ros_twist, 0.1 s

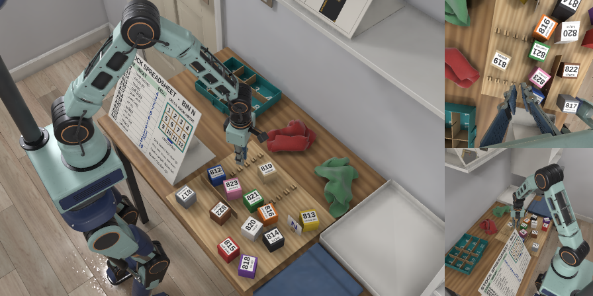R 445 -215 934, 1 0 -100, -84 -55 0, 14. Base. Camera -92 -991 2251, 31 51 -80, 83 -56 -4

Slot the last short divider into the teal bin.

twist: {linear: {x: -0.146, y: -0.011, z: -0.005}, angular: {x: -0.01, y: 0.00, z: -0.65}}
gripper: {position: 0.014}
cmd_vel: {linear: {x: 0.000, y: 0.000}, angular: {z: 0.00}}
